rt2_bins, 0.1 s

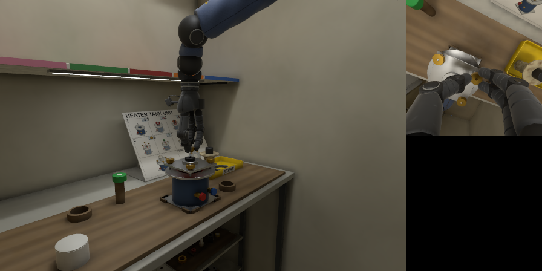R 921 -241 175, 0 0 -100, 35 -94 0, 12, tips 0 -17 176, 15 17 178, -15 19 177. Base. Camera 369 310 344, 66 -73 -17, -74 -67 1

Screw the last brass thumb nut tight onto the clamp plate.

0 127 129 127 128 128 128 255 128 128 128 128 128 128 128 128 128 128 128 128
